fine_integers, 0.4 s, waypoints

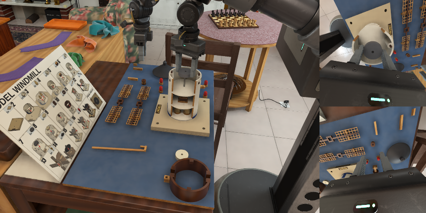R 676 -191 163, 0 0 -100, 3 -100 0, 40. L 468 19 222, 0 0 -100, 87 -48 0, 51. Base. Camera 432 808 661, 13 -78 -61, -99 -17 1
67614,-19103,16272,-31400,-512,7,3992,46788,1879,22194,27061,15950,0,5108,0,0,0

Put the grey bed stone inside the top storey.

67618,-19127,16257,-31404,-512,10,3992,46842,1749,21892,27060,15947,8,4126,2,0,-4
